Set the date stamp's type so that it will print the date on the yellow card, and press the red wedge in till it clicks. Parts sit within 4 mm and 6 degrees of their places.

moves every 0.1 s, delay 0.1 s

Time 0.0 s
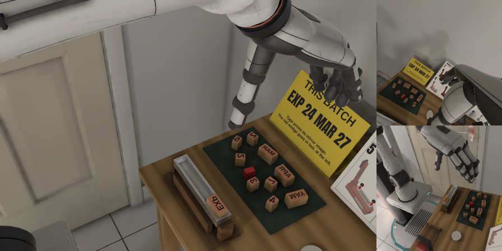C545 R541611374500600500588500547136t521485675i530648677m506649678r482650673l460647646e419572324

hold
Ri499500500m500498500
Ri497500500m500473498r500485502l500497502
Ri494500500m501437479r501441491l502469509
Ri493500499m502423446r502416458l509424494
Rm503445439r503430424l510414454
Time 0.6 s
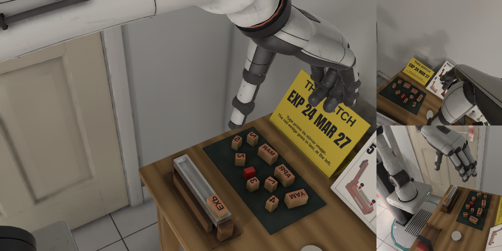C545 R541611374500600500588500547118t521485675i525648677m506600666r483607670l462626654e419572324

Rm502478457r501468434l506446436
Rr501495466l501486452
R500500500m500499491l500501478
Rm500500494r501501498l501500494
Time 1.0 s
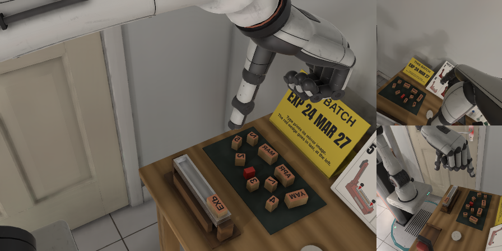C545 R541611374500600500588500547097t521484675i522643678m509562611r485557596l469555591e419572324

Rl501500497 B495500500
Rl501501498 B483500500
Rr500500499 B470500500
Rl501501498 B467500500
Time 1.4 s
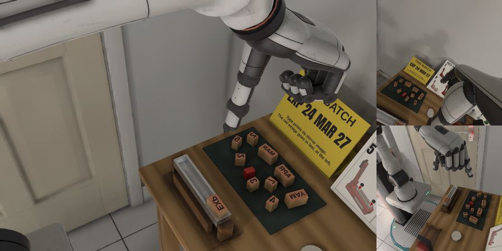C545 R537611372499600500588501547097t521484675i522643678m509562606r486557594l470555586e416572323

B477500500
hold
hold
hold
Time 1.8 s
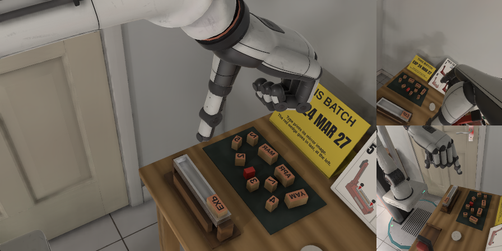C545 R529610368500600500588500547097t521484675i522643678m509562606r486557594l470556585e407572318

hold
hold
R500500501t500501500i500502499
R500502502500501500500t500503501i499500500
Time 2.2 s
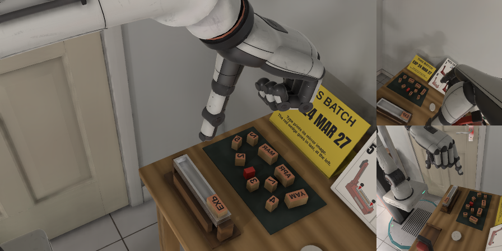C545 R530611368500600500588500547097t521484675i522643678m509562606r486557594l470556585e408572319

R500504504500502500500t500506502
R500507506500502500500t500507501i500502499
R501509508500503500500t500505501i500498500m500500499
R501511509500504500500t500510502i500490502m500500496r500500497l500500497
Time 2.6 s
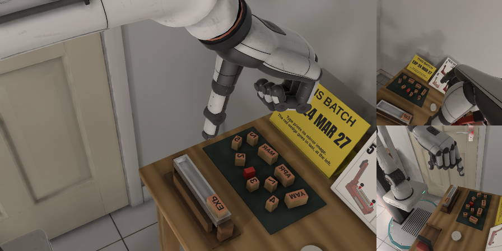C545 R530613371499600500590501544089t522492677i521642678m509562606r486557594l470556585e408572318

R501513511500504500500t500502500i500497500m500499500r500499500l500499500
R501515512500505499500t500505501i500495501m500499500r500500499l500500499
R501516514500505499500t500513502i501488502m500500497r500501498l500501498
R500517515501505500500t500500499i500499499m500500501r500500501l500500501
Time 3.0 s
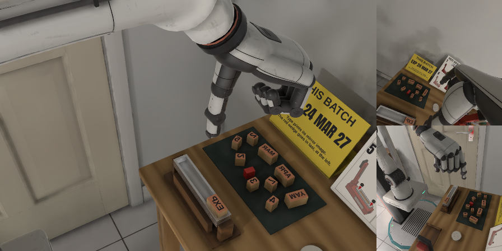C545 R531619376500600500593501538080t522497678i521635679m509561605r486557592l470555584e409572318

R501519515501506500500m500500502r500500502
R501519515500507500500t500495498i500506498
R500519516500507500500t500500499i500498499
R500520517500507499500t500505500i500496500
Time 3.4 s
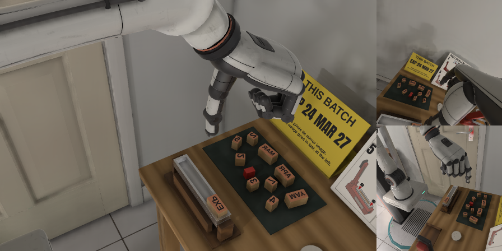C545 R531628383499600500596501529078t522498677i522634678m509562605r486557593l469555585e411571318

R501522517500507499500i500496500
R502522518500506500500t500504500i500495500
R501523518500506500500t500503500
R500523519500507500500t500506500i500495500
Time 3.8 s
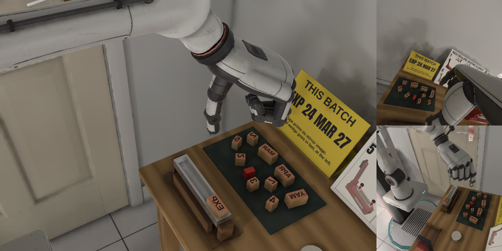C545 R532637391499600500598501519070t522503677i522627678m509562606r486557593l469555585e415571319

R501523519501507499500t500503500i500495500
R502523518501507499500t500505500i500495500
R502523517500506500500i500495500
R502522516500506500500t500506500i500495500
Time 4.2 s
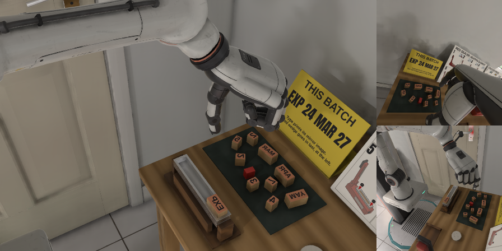C545 R533648399499600500600501508062t522508677i522621678m509562606r486557593l469555585e421571323

R502522514500506500500t500503500i500495500
R502521513501505500500t500505500i500495500
R502519512501504499500i500496500
R503519510500504499500t500506500i500495500
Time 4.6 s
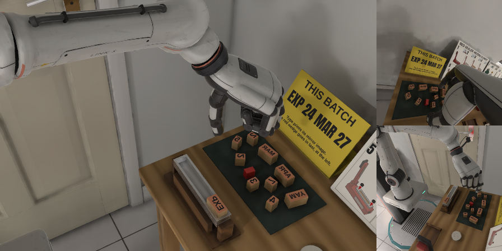C545 R534656405499600500600501500055t522513677i522616678m509562606r486557593l469555585e427571329

R501518509500504500500t499500500i500499500
R500517508500504500500t500508499i500491499m500500498r500500498l501501498
R499515506t500501500i500498500m500501500r500500501l501500500
R499513504501501500500t500506500i500495500r500500501
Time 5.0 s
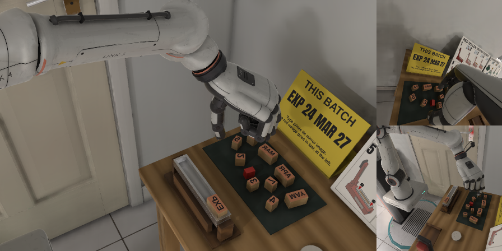C545 R535665410500600499600500494045t522519677i522608678m509562605r486557593l470556584e431572334

R498512503501501500500t500504500i500497500m500500501
R499512502t500507500
R500512502500501500500i500496500
R500513501t500505500i500496500
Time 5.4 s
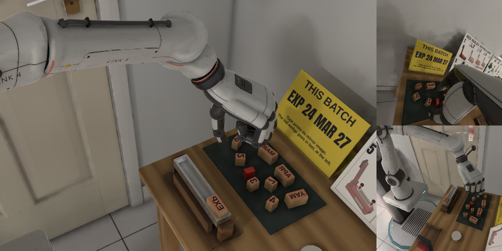C545 R535671411499600500600501492037t522525677i522605678m509562605r486557594l470555585e433573336

R499512501t500505500
R499511500t499505500i499496500
R500510500500501499500t499505500
R500509500t500505500i500496500
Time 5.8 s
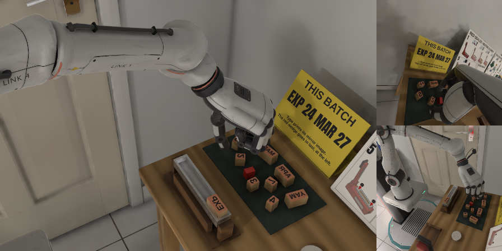C545 R535676412499600500600501492030t521530677i522601678m509562605r486557594l470555585e435574338

R500506500t500505500i500496500
R500502500t500505500i500496500
Rt500504500i499496500
R500499499t500501500i500498500
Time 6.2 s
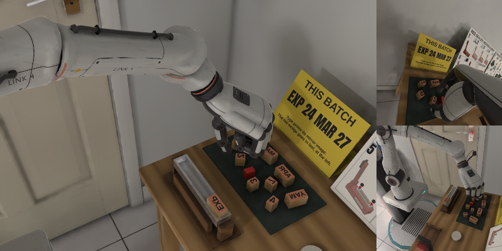C545 R535679412500600500600500491022t521536677i522598678m509562605r486557594l470555585e436574339

Rt501509498i501491498m500500498r500500498l500500498
Rt500502500i500498500m500500501r499500500l500501500
Rt500506499i500494499m500500499r500500499l500500499
Rt501512497i501488497m500500496r500501496l500501497
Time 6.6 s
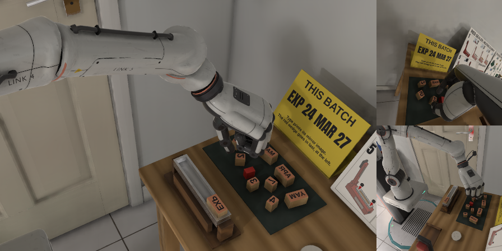C545 R535679412500600500600500491013t522542676i522592677m509561604r486557593l470555584e436574339

Rt499498500i499501500m500500501r500500501l500500501
R499498498r500500502
Rt499491502l501500502
Rl501500500
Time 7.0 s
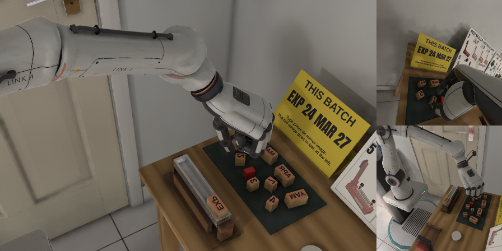C545 R535679412500600500600500491012t521543676i522591677m509561605r486557593l469556584e436574339

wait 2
R500501499i500500501m499500500
R501503499
R500506499
R500508499
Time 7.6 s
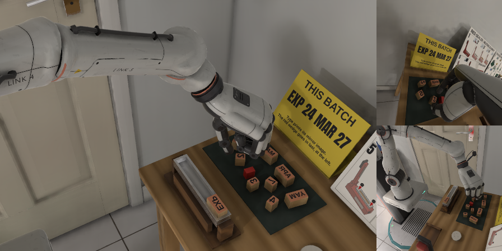C545 R535680412500600500600500491017t521539676i522594678m508561606r486557594l470556585e436574339

R500509499i500500499
R500509499
R499508499i501500500
R499505499m499500500
